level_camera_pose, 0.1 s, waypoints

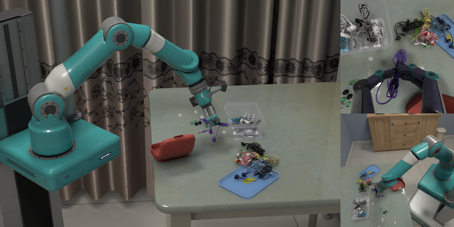R 143 906 1666, 45 87 -20, -7 -19 -98, 7, tips 0 -12 108, 10 7 108, -10 12 111. Camera 1728, -1 46 89, 100 1 0
R536726666545587480493481402007t500500500i500500500m500500500

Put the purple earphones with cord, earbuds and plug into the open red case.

R531722664543590490513483402005t500501499i500501501m500497498
